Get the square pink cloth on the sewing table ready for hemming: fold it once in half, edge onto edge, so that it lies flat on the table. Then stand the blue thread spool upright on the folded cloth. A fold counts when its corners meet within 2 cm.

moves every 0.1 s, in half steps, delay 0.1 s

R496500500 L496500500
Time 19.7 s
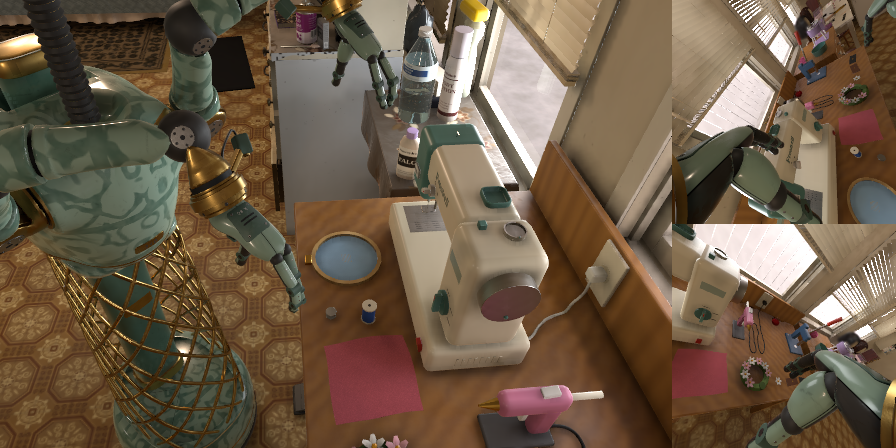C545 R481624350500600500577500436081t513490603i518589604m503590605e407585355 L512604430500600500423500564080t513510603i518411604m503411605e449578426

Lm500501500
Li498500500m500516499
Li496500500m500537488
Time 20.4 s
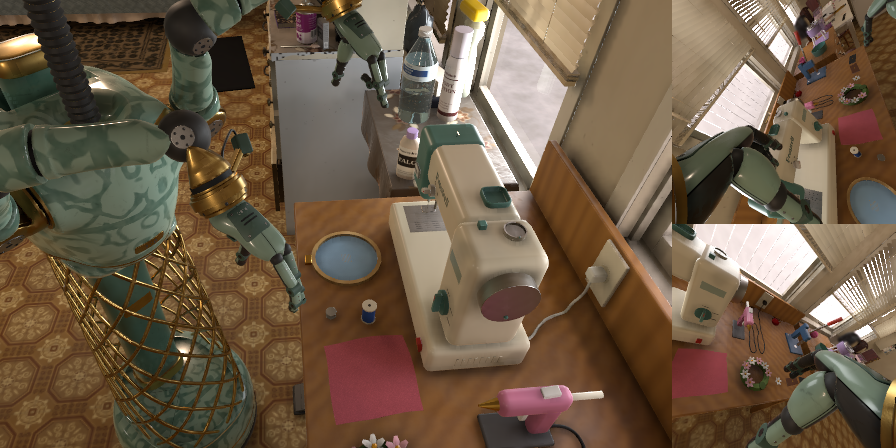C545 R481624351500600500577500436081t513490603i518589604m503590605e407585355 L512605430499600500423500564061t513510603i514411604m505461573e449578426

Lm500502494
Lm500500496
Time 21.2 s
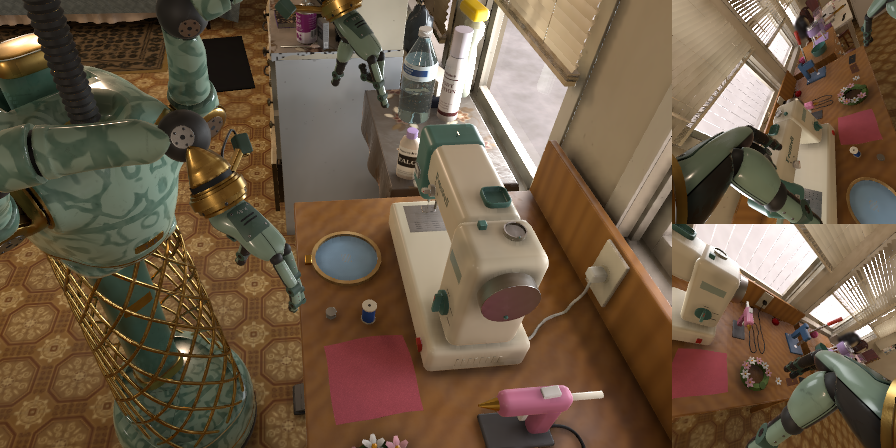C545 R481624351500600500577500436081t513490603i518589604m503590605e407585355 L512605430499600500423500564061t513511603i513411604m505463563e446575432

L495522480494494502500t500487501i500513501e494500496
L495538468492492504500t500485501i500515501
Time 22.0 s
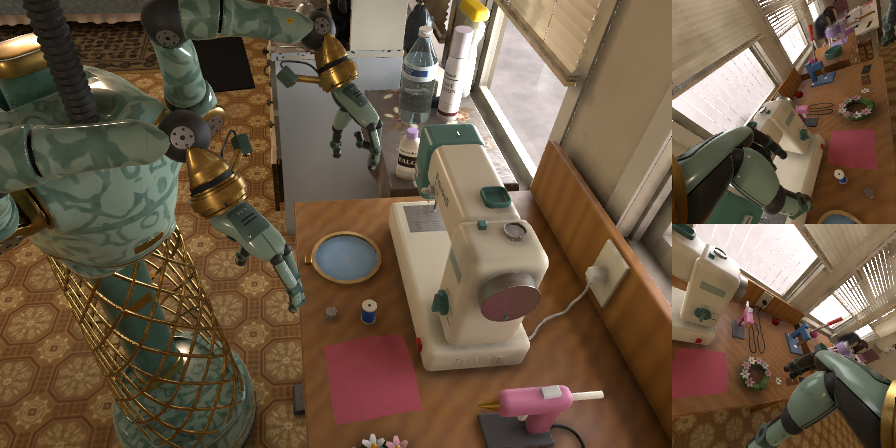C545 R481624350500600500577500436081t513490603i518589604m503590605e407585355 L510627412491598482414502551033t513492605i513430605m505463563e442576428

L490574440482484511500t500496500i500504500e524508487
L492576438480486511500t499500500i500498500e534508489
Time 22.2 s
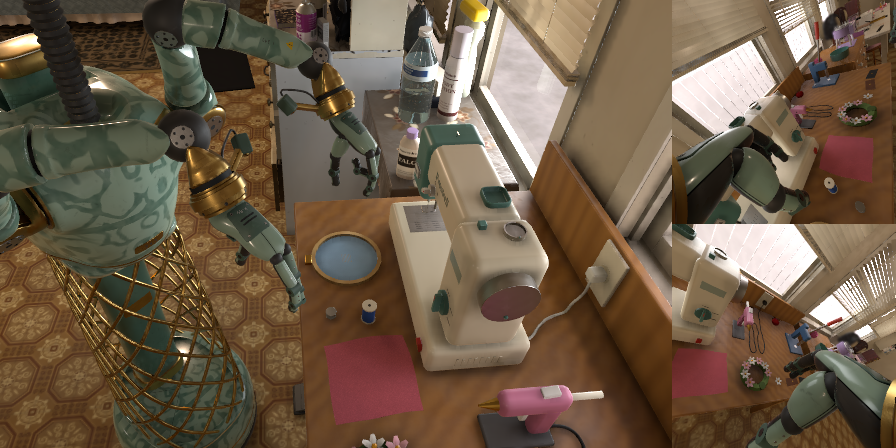C545 R481624351500600500577500436081t513490603i518589604m503590605e407585355 L509636405489596475411501546028t513489605i513434605m505463562e442576427

L492576438480486509500m500500501e546506500
L490574440482484509500t500501500
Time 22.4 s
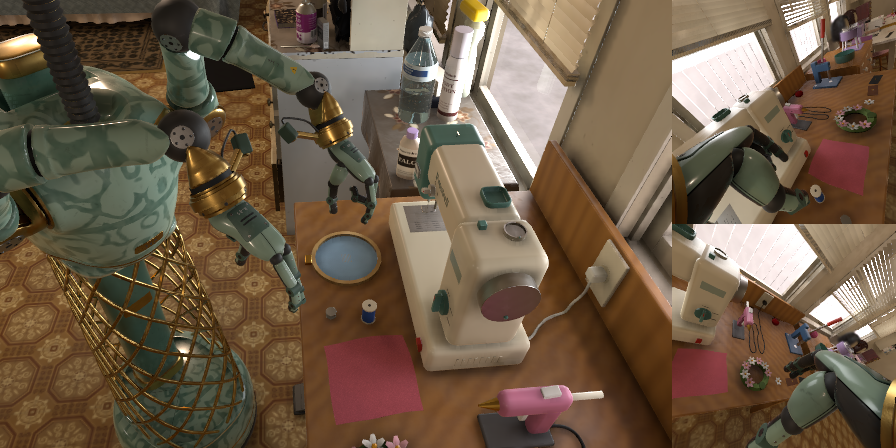C545 R481624350500600500577500436081t513490603i518589604m503590605e407585355 L508644397486593467409501541027t513489605i513434605m505463562e445577426

L490574442482484509500e551524476
L490576440482484509500e553536464
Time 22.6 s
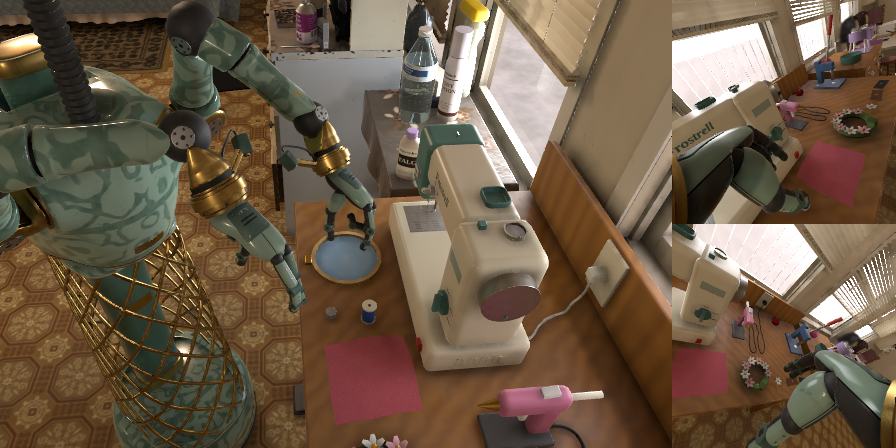C545 R481624350500600500577500436081t513490603i518589604m503590605e407585355 L507653391485591461406499535028t512489605i513433605m505463563e450578426

L490576440482484509500e548548452
L492576438480486509500e544556448
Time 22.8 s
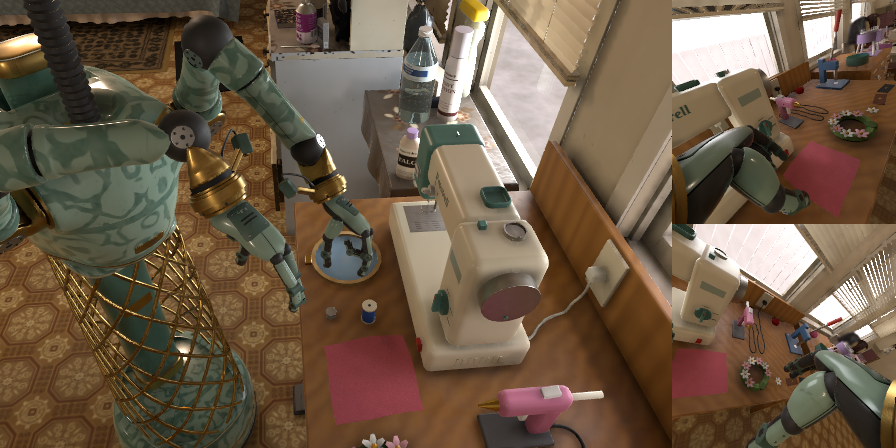C545 R481624350500600500577500436081t513490603i518589604m503590605e407585355 L506661384484587454404497529029t513489605i513433605m505463563e455581422

L492576438480486509500e542562453
L492574440480484509500e541566459
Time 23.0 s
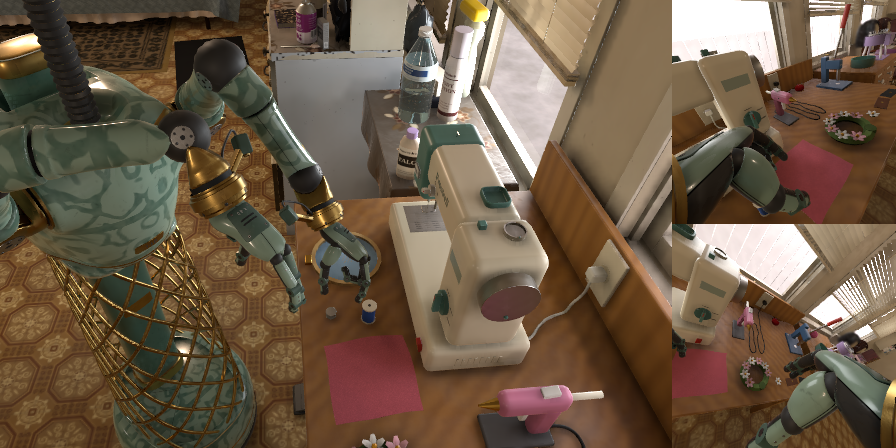C545 R481624350500600500577500436081t513490603i518589604m503590605e407585355 L505670377483583447403495524029t513489605i513433605m505463563e460587416

L492570442482484507500e541568467
L492564448484486507500e539564477
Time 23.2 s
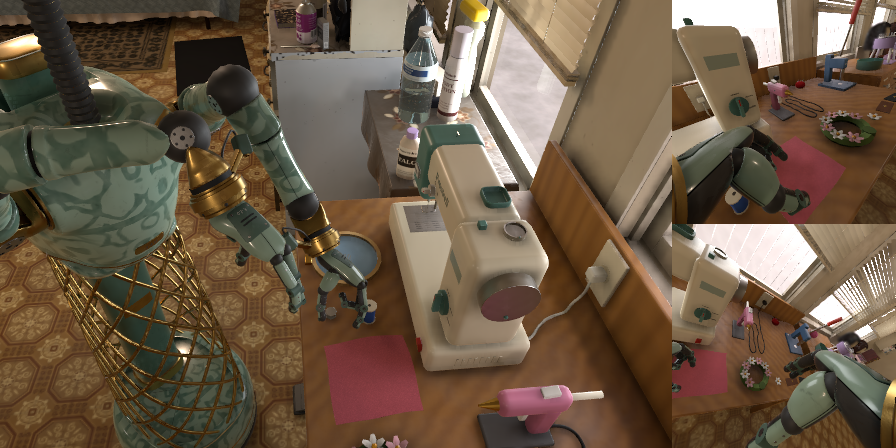C545 R481624350500600500577500436081t513490603i518589604m503590605e407585355 L504678370484579441402493518029t513489605i513433605m505463563e464594412

L494554456486488506500e533560483
L497540466488492502500e528550491
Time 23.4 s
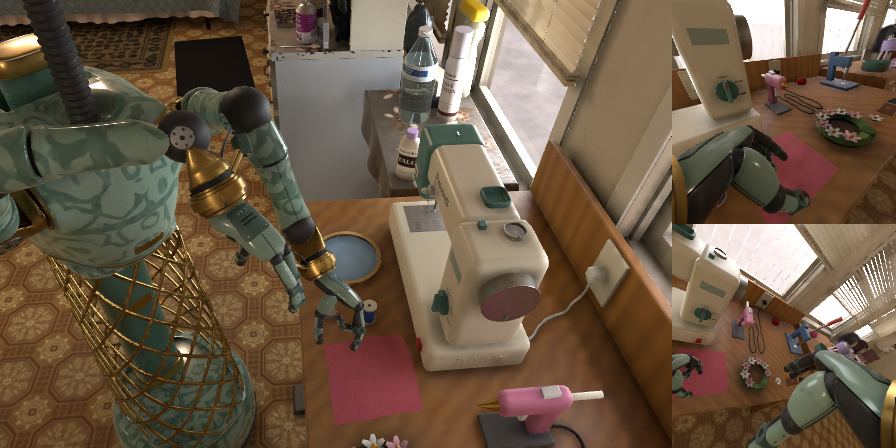C545 R481624350500600500577500436081t513490603i518589604m503590605e407584355 L503685364484575436401490513029t513489605i513433605m505463563e468601409

L497526476492494500500e518538493
L500514488494496500500e508524494
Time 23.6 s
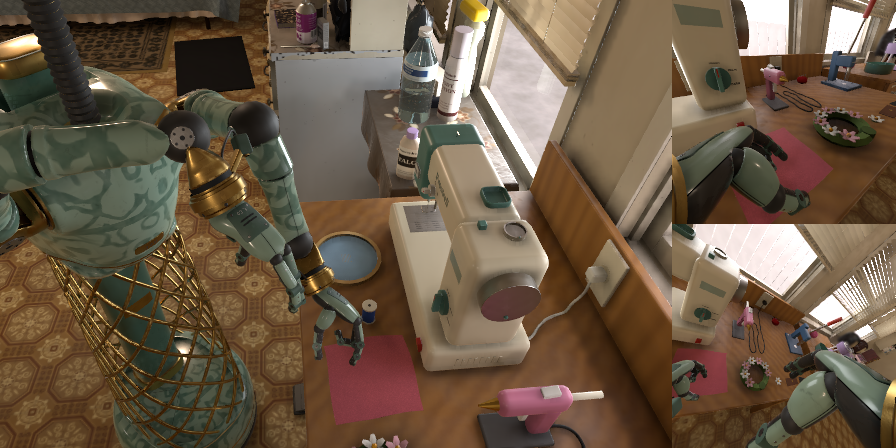C545 R481624350500600500577500436081t513490603i518589604m503590605e407585355 L503689361485573433401490511029t513489605i513433605m505463563e471606408

Le504510498
L498500500
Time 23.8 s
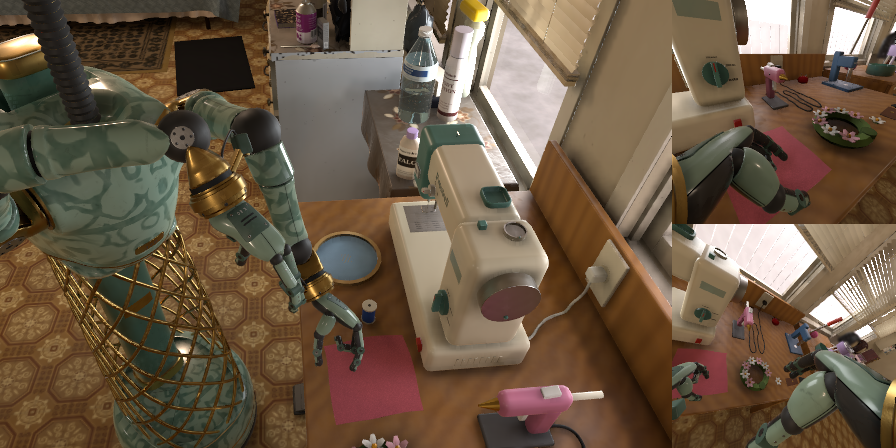C545 R481624350500600500577500436081t513490603i518589604m503590605e407584355 L503691360486572432401490510029t513489605i513433605m505463563e471608407

L498500500500500500500
hold
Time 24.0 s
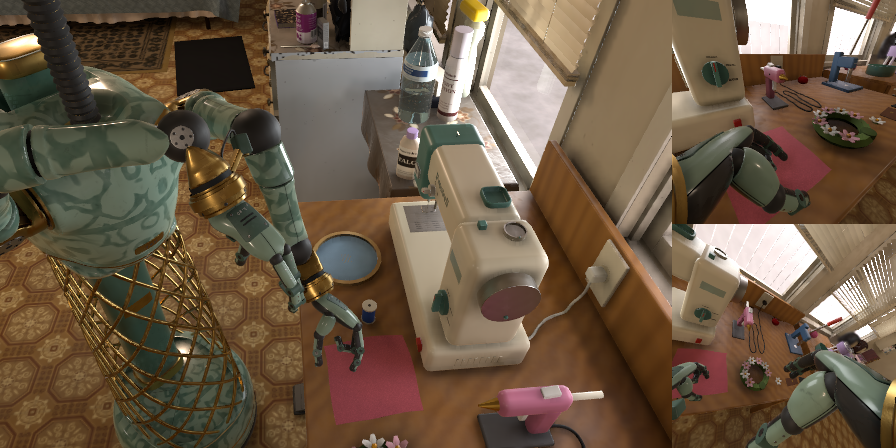C545 R481624350500600500577500436081t513490603i518589604m503590605e407584355 L503691359486572432401490510029t513489605i513433605m505463563e471608407

hold
L498510502
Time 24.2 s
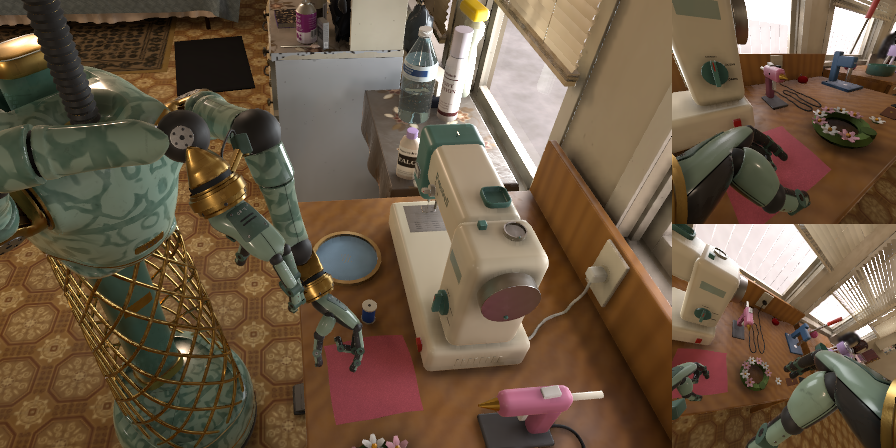C545 R481624350500600500577500436081t513490603i518589604m503590605e407585355 L503691359486572432401490510029t513489605i513433605m505463563e471609407

L498528500
L500534500
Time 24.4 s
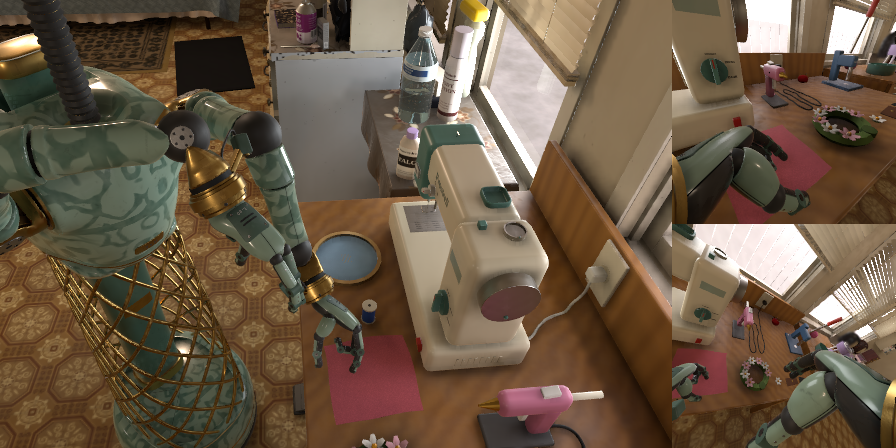C545 R481624350500600500577500436081t513490603i518589604m503590605e407585355 L503692359486572432401490510029t513489605i513433605m505463563e472609407

L500528500
L498522500
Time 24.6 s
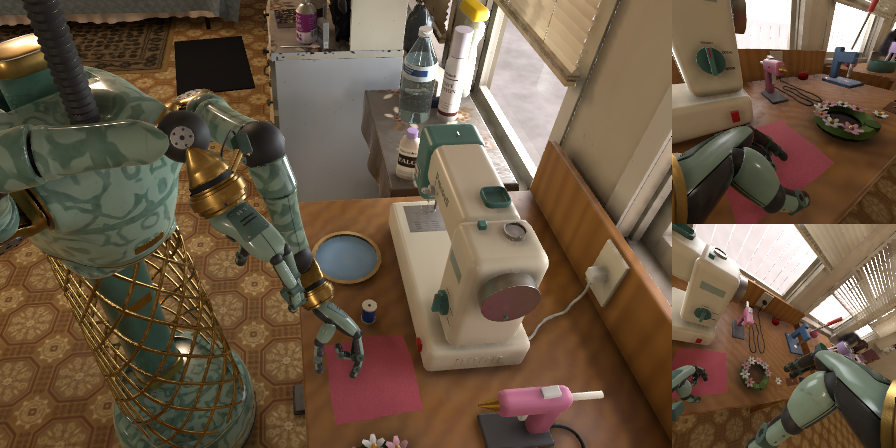C545 R481624350500600500577500436081t513490603i518589604m503590605e407585355 L504696359486572432401490510029t513489605i513433605m505463563e473613406

L496518502
L496512502
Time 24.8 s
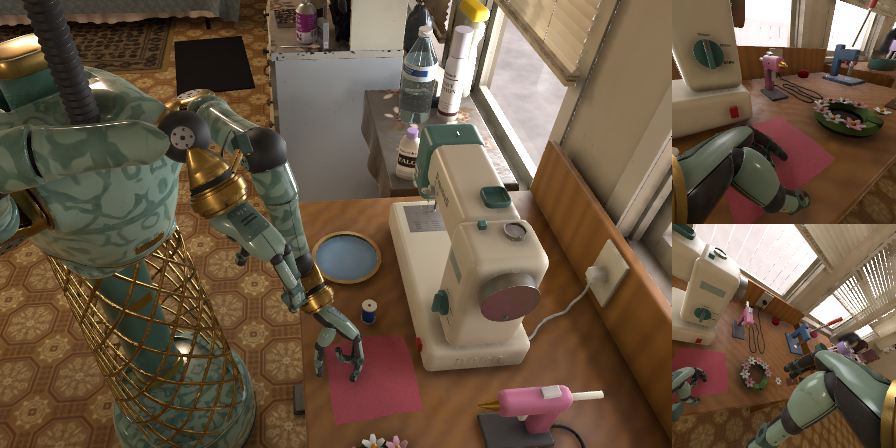C545 R481624350500600500577500436081t513490603i518589604m503590605e407585355 L504699359486572432401490510029t513489605i513433605m505463563e473616406

hold
Li499500500
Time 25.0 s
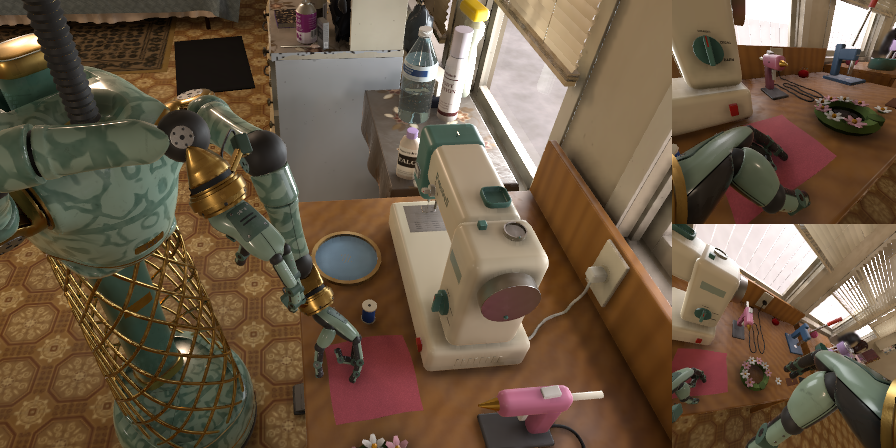C545 R480624350500600500577500436081t513490603i518589604m503590605e407584355 L504700359486571431401490510029t513489605i514433605m505463563e473617405

Li499500500
hold
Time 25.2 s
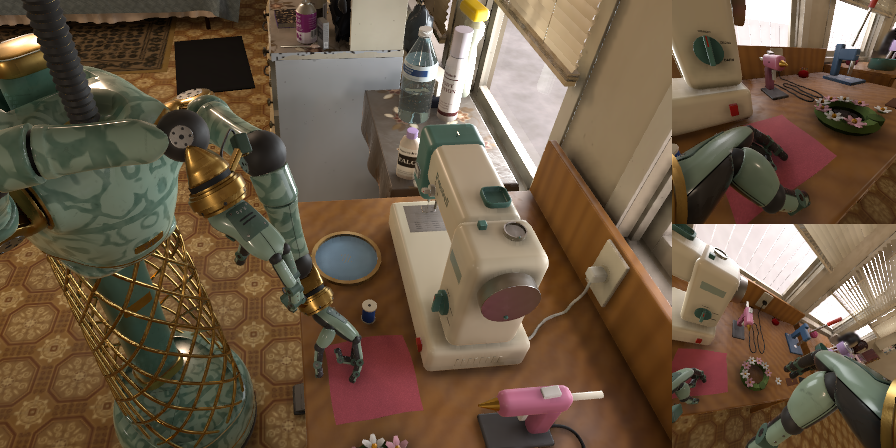C545 R480624350500600500577500436081t513490603i518589604m503590605e407585355 L504700359486571431401490510029t513489605i513433605m505463563e473617405

L488502500i499499500e508502506
L474502499e508502506
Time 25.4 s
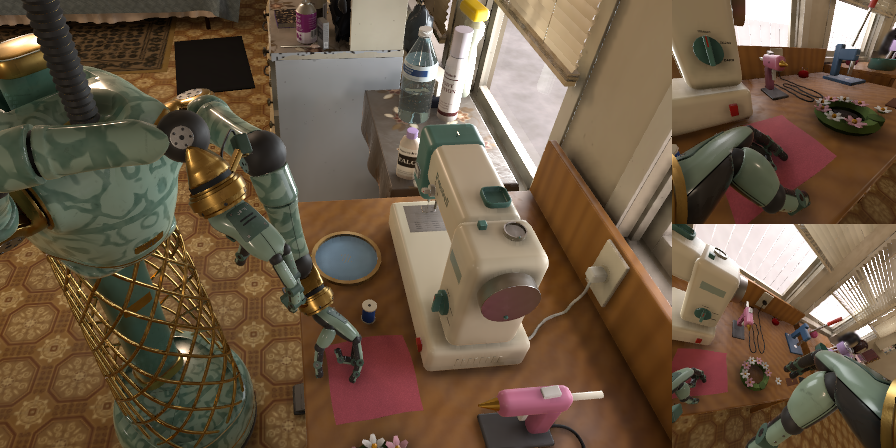C545 R481624350500600500577500436081t513490603i518589604m503590605e407585355 L503700359486572431401490510029t513489605i513432605m505463563e473617405

L464502499i498501500
L458502497e498500498
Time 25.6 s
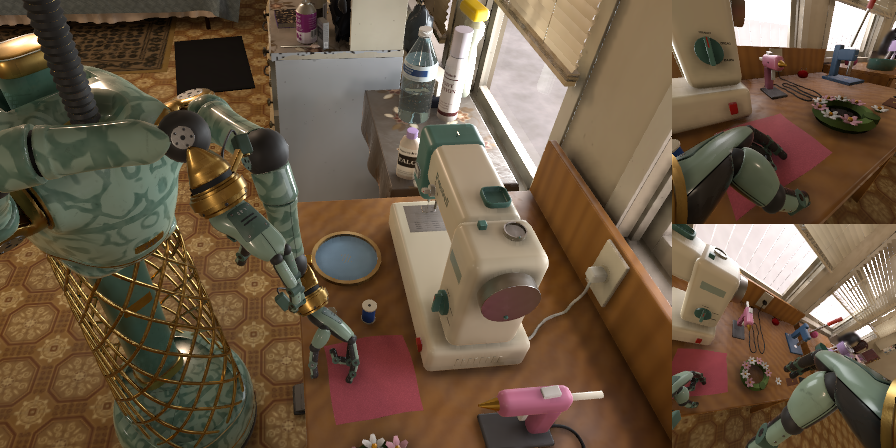C545 R481624350500600500577500436081t513490603i518589604m503590605e407585355 L501699359487571431401491510030t513489605i513430605m505463563e474617406

L456504498500500500500e502506500
L458504497500500498500i499503500e500508498
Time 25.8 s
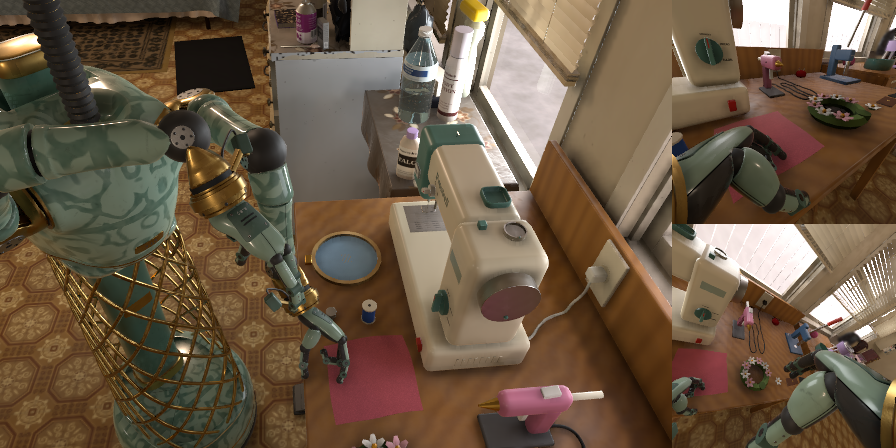C545 R481624350500600500577500436081t513490603i518589604m503590605e407584355 L496699359487571431401491510030t513489605i512430605m505463563e473616406

L466506497500502488500i499504500e498518494
L474510499499502474500e500534492
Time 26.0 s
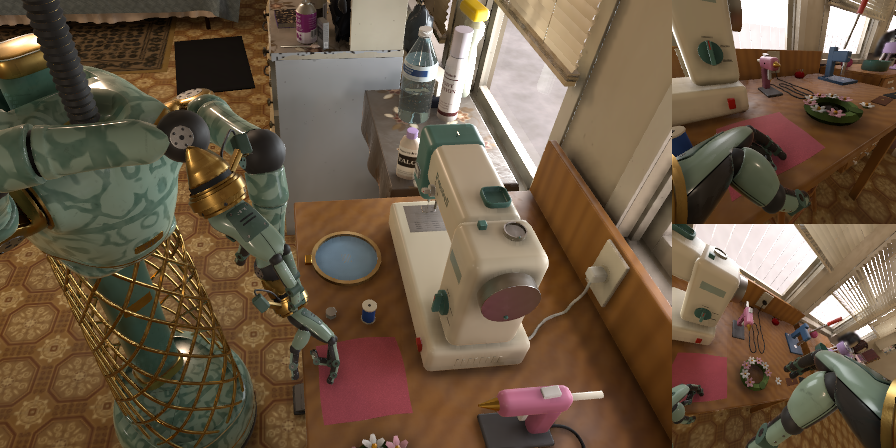C545 R480624350500600500577500436081t513490603i518589604m503590605e407585355 L493699358489572431401494509030t513489605i512431605m505463563e473616405

L478512501497500466500i500504500e498544490
L480512501497500466500e496552490
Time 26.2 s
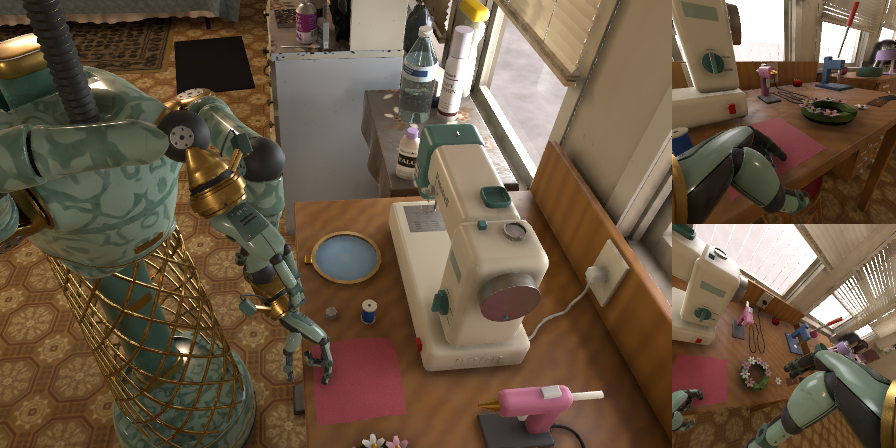C545 R481624350500600500577500436081t513490603i518589604m503590605e407585355 L491700358498572430401506510029t513489605i512432605m505463563e473619404

L482512499497500466500e502556496
L484512499497500464500e500560500
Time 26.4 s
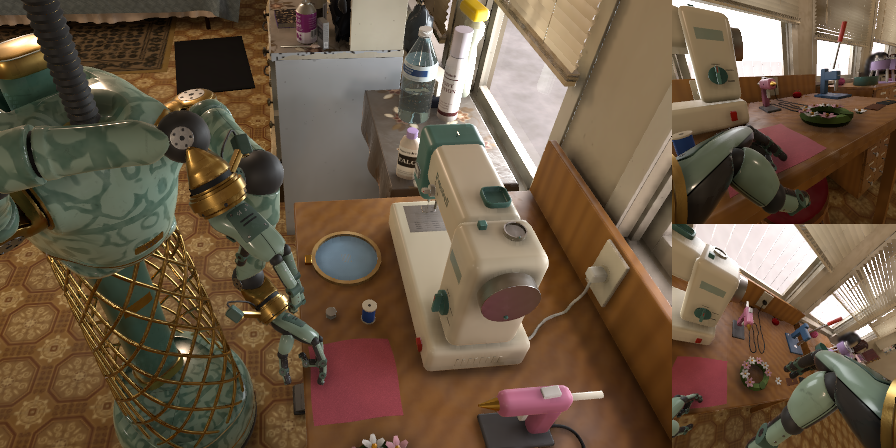C545 R481624350500600500577500436081t513490603i518589604m503590605e407585355 L489702358508570429402520509029t513489605i512432605m505463563e472624403

L484512501497502464500e500562504
L484512501497502466500e498562506
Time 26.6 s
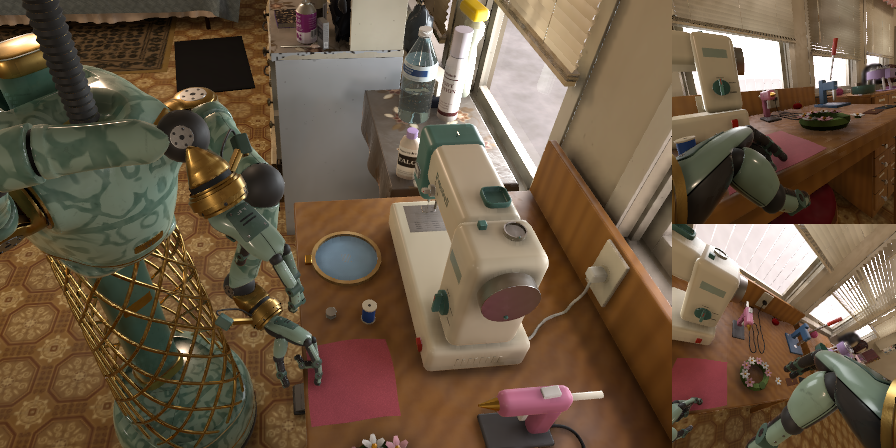C545 R481624350500600500577500436081t513490603i518589604m503590605e407584355 L488703358517568429406534509029t513489605i512433605m505463563e472631403

L486512500497500466500e494562508
L488510500497500464500e488562508
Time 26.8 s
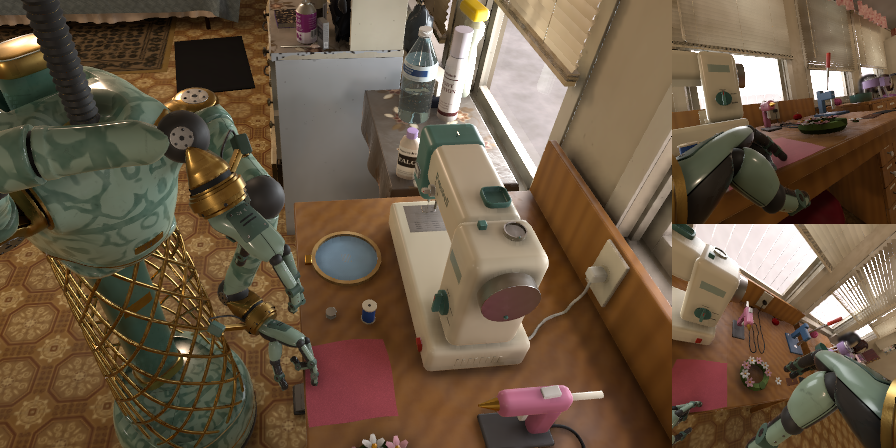C545 R480624350500600500577500436081t513490603i518589604m503590605e407585355 L487704358526564428412546509029t513489605i512432605m505463563e472637404

L488510500497500466500i500503500e484556509
L488508498497500468500e480552509
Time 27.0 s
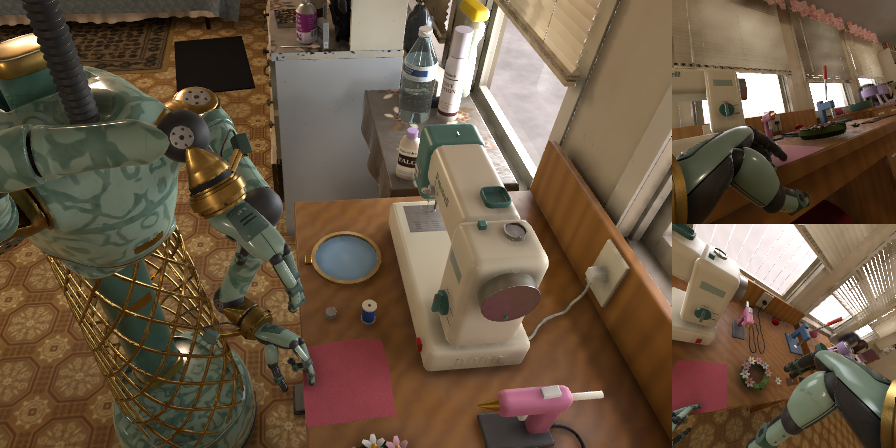C545 R481624350500600500577500436081t513490603i518589604m503590605e407585355 L486705358535559427419558508029t513489605i512432605m505463563e471644405

L498500498497500476500i501504499e488530506
L514488500
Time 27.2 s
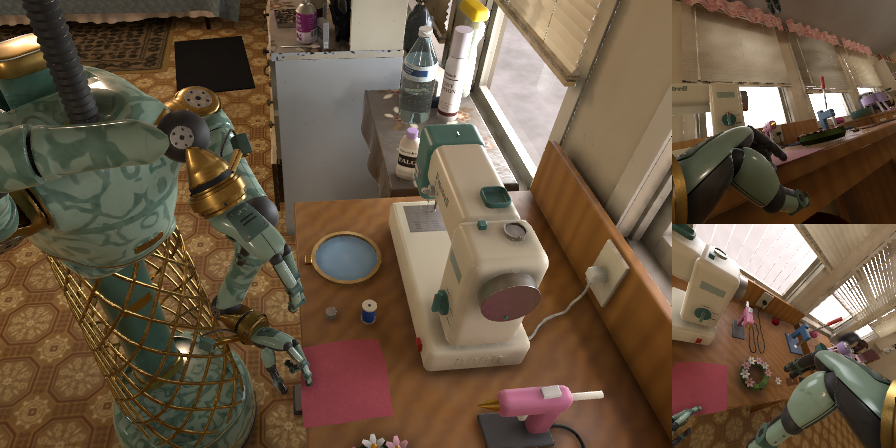C545 R481624350500600500577500436081t513490603i518589604m503590605e407584355 L486705357542554427426567507029t513489605i512433606m505463563e468650405

L524478499i501500500
L526474499i500498501
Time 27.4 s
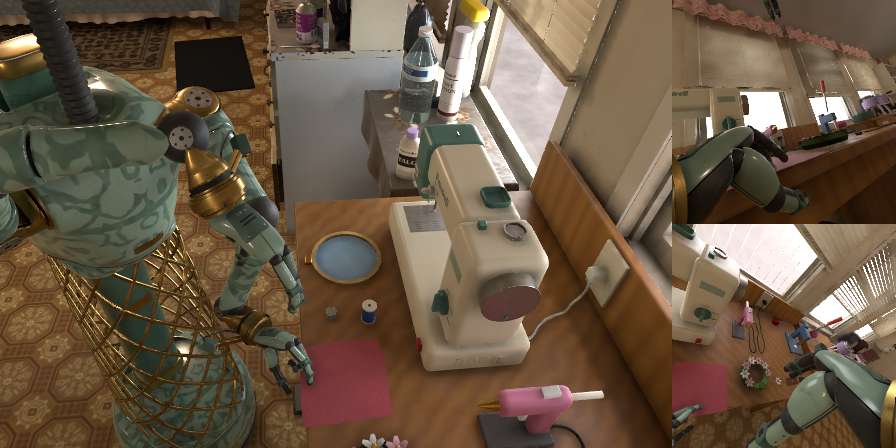C545 R480624350500600500577500436081t513490603i518589604m503590605e407585355 L488703357543553426428569507027t513489605i513436605m505463563e469650406

L518472499i499497501
L506468500
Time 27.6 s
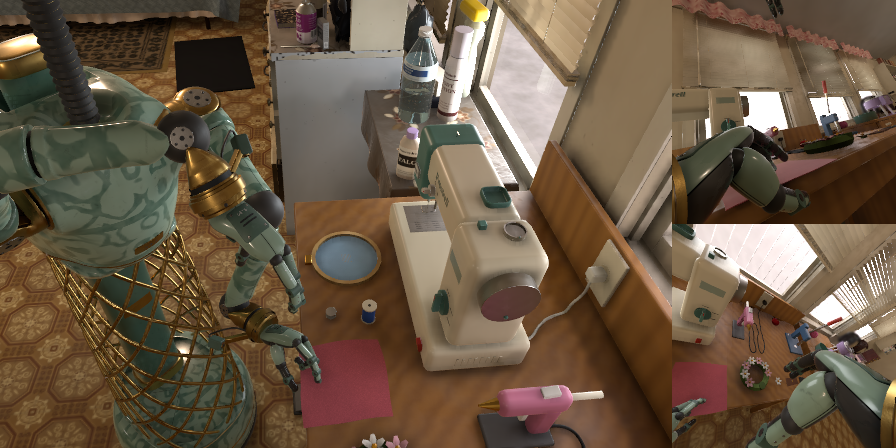C545 R481624350500600500577500436081t513490603i518589604m503590605e407585355 L491700357542553426427568507028t513489605i513434605m505463563e471647406

L498476502i500499500
L498490502
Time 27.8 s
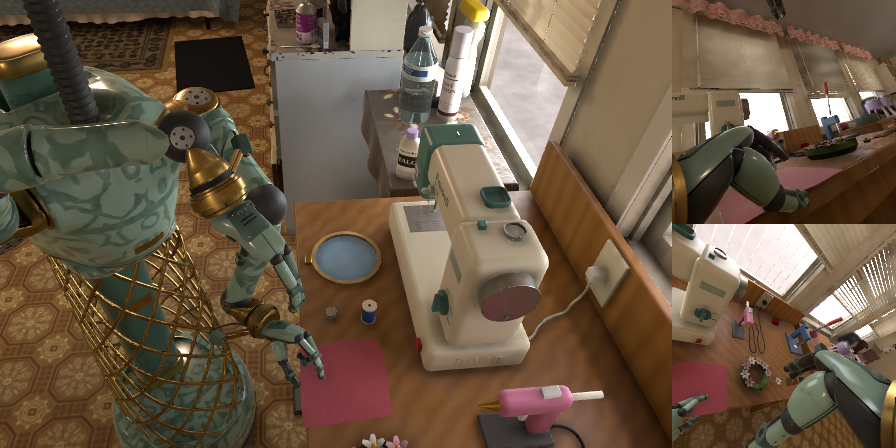C545 R481624350500600500577500436081t513490603i518589604m503590605e407584355 L491697357542553426427568507029t513489605i512432606m505463563e472643405

hold
hold
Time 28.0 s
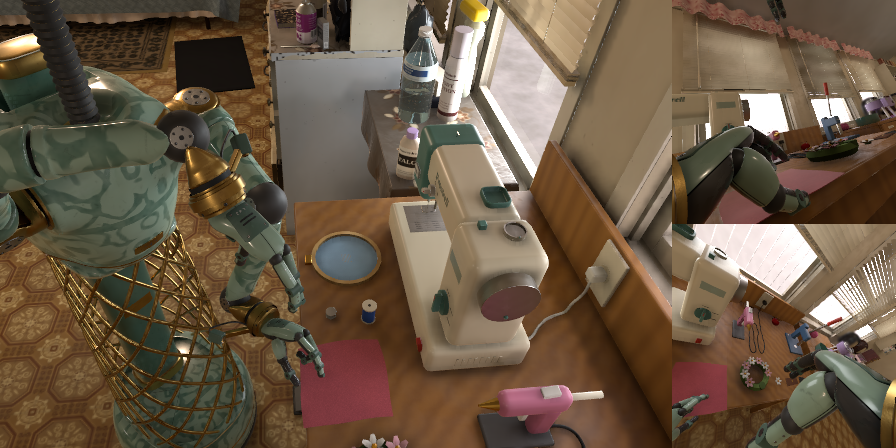C545 R480624350500600500577500436081t513490603i518589604m503590605e407584355 L491696357543553426427568507029t513489605i513432606m505463563e472642405

hold
hold
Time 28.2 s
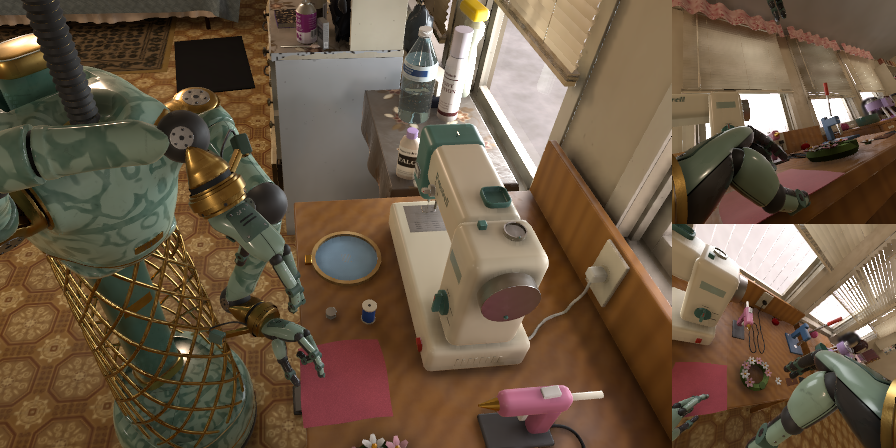C545 R481624350500600500577500436081t513490603i518589604m503590605e407584355 L491696357543553426427568507029t513489605i513432606m505463563e472642405

hold
L496498502
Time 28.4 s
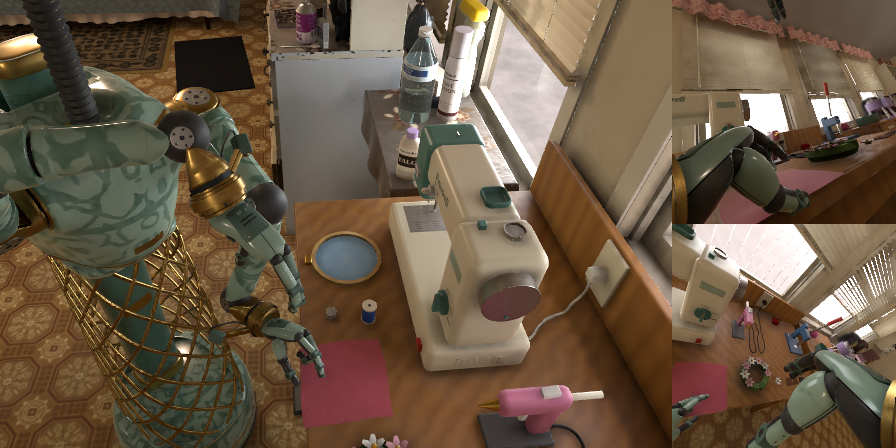C545 R481624350500600500577500436081t513490603i518589604m503590605e407584355 L491697357543553426427568507029t513489605i513432606m505463563e472642405

hold
L498500502
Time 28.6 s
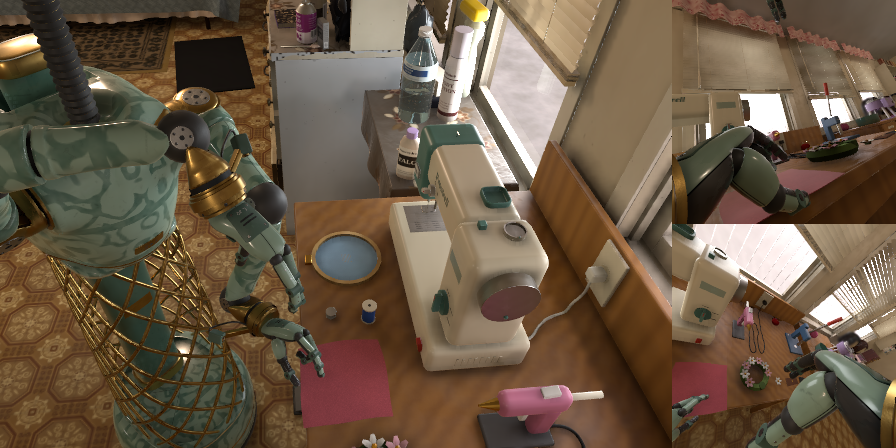C545 R481624350500600500577500436081t513490603i518589604m503590605e407584355 L491696357543553426427568507029t513489605i513432606m505463563e472642405

hold
hold
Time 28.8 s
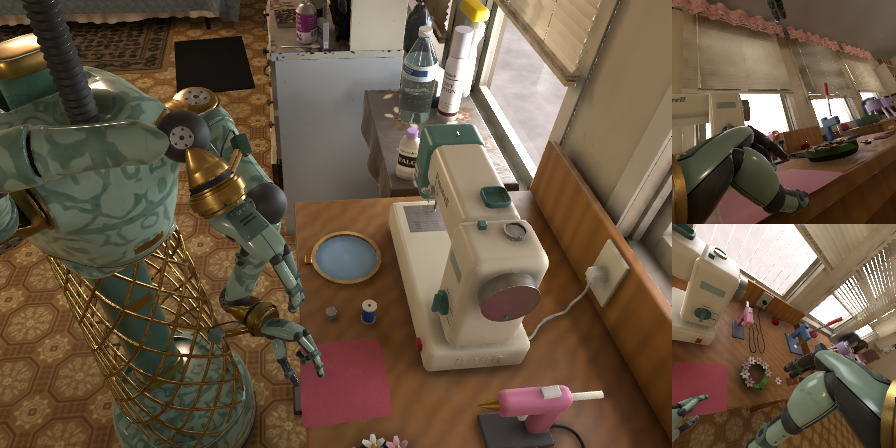C545 R481624350500600500577500436081t513490603i518589604m503590605e407584355 L491696357543553426427568507029t513489605i513432606m505463563e472642405

L494502500506492500500
L490504498512480502500
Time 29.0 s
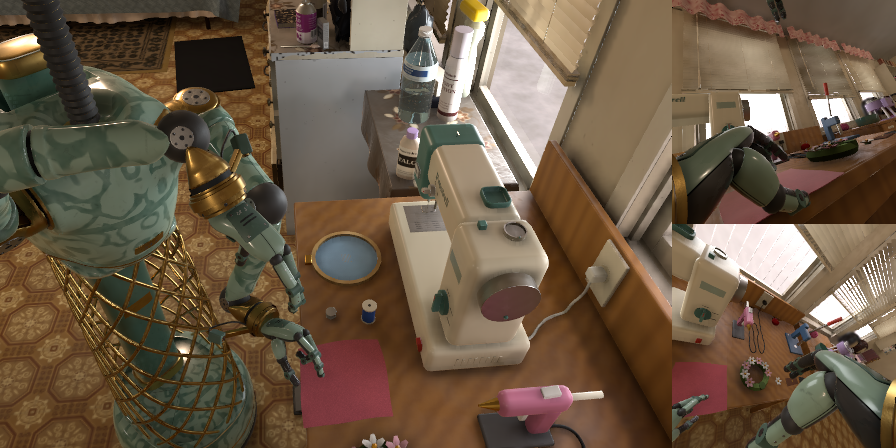C545 R481624350500600500577500436081t513490603i518589604m503590605e407584355 L491697357543553427427568507029t513489605i513432606m505463563e472642405

L492506496516474501500
L494510494518472501500
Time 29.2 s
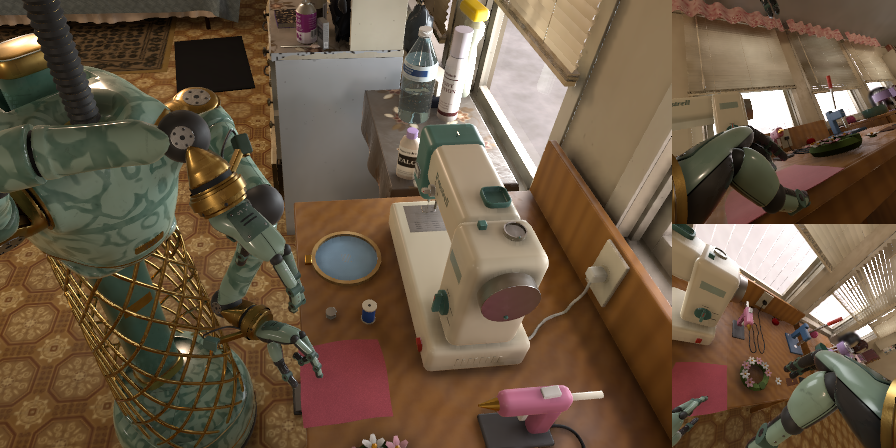C545 R481624350500600500577500436081t513490603i518589604m503590605e407584355 L490697357549557434426568504029t513489605i513432606m505463563e471642404

L498512494518472501500
L502512496518472503500
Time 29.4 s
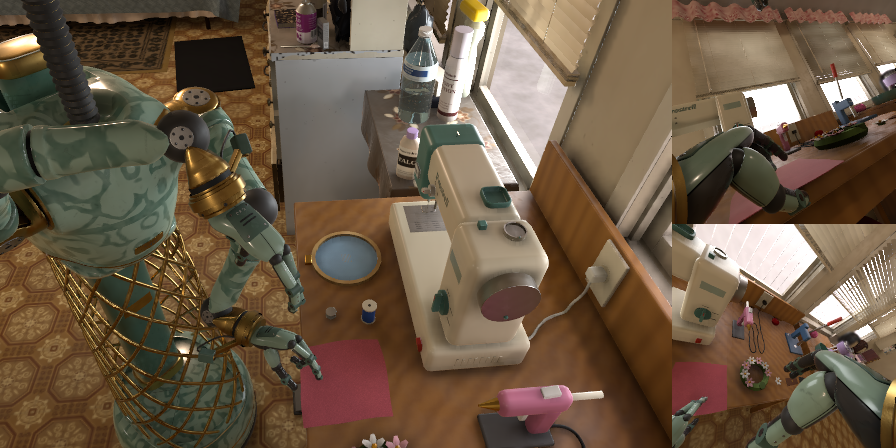C545 R480624350500600500577500436081t513490603i518589604m503590605e407584355 L490699356556562444426567500029t513489605i513432606m505463563e469643403

L502512496518474503500e482520497
L502512496518476503500e484528501
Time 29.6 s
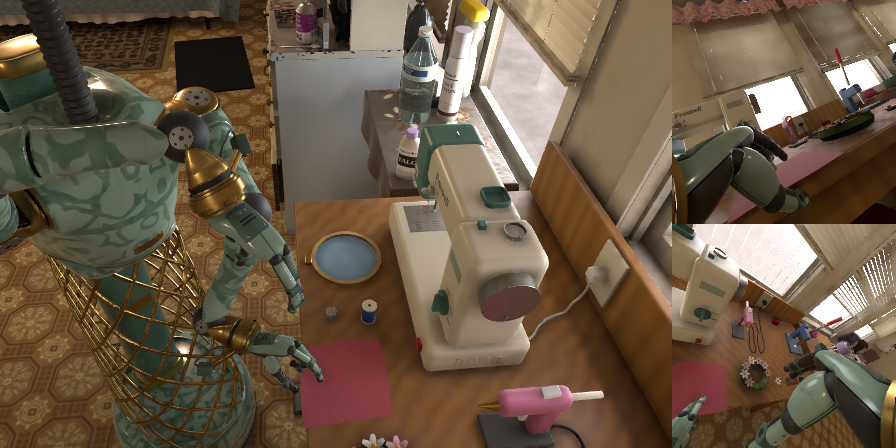C545 R480624350500600500577500436081t513490603i518589604m503590605e407584355 L491701356560566455425566497029t513489605i513432606m505463563e466645402

L502512500512482502500
L502514502506492500500
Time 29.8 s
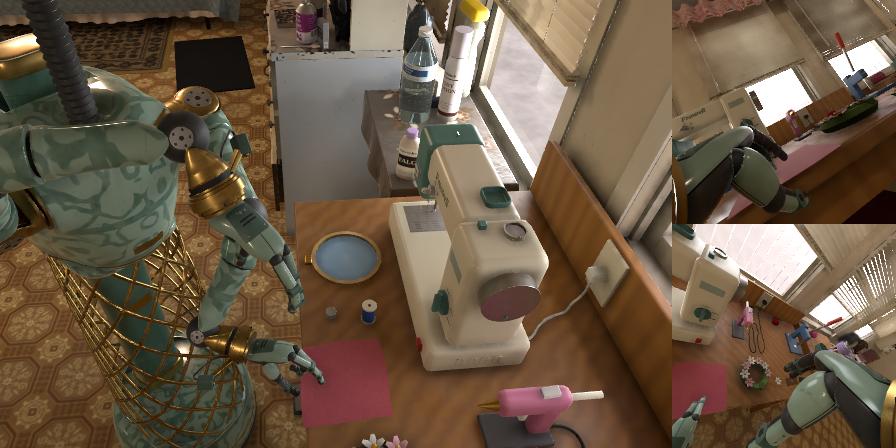C545 R480624350500600500577500436081t513490603i518589604m503590605e407584355 L491702355563569465425566495029t513489605i513432606m505463563e464647402

L502514502
L500512502500500500500
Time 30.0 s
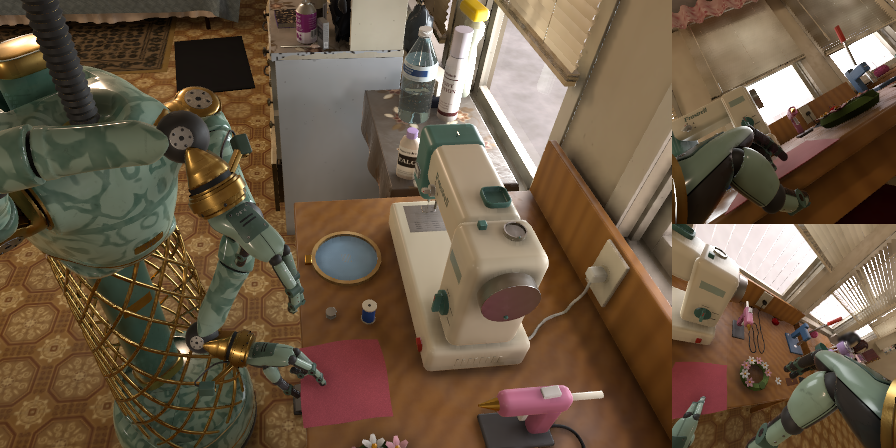C545 R480624350500600500577500436081t513490603i518589604m503590605e407584355 L491704355564570468425566494029t513489605i513432606m505463563e463649402

L500506502
hold
